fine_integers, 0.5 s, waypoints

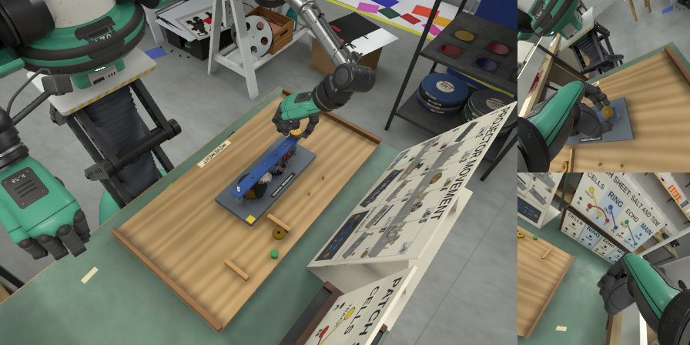R 532 -280 263, 0 0 -100, 100 0 0, 0, tips 21 44 80, 17 48 124, 6 44 75, -10 40 66, -22 38 59. L 512 221 99, 0 1 -100, 93 37 1, 29, tips 15 -24 124, 24 -68 125, 5 -68 125, -10 -41 57, -22 -42 51. Base. Camera 875 -282 724, -43 44 -79, 71 70 1
53167,-28002,26252,-22166,-22212,-40,0,2107,4382,8039,1723,4754,12442,619,4381,7480,-1005,4028,6623,-2190,3834,5950,51227,22060,9878,-17630,-25992,-149,2877,1502,-2383,12387,2444,-6767,12543,469,-6754,12528,-975,-4149,5676,-2199,-4177,5143,0,0,0

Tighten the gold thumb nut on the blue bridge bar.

53131,-27956,26261,-22171,-22215,-33,0,2144,4379,8049,1708,4740,12471,621,4381,7472,-1011,3996,6646,-2173,3822,6004,51137,22178,9878,-1385,-31434,-92,3501,1538,-2104,12386,2348,-7198,12548,612,-7149,12543,-973,-4032,6410,-2175,-3998,5800,-1,2,-1
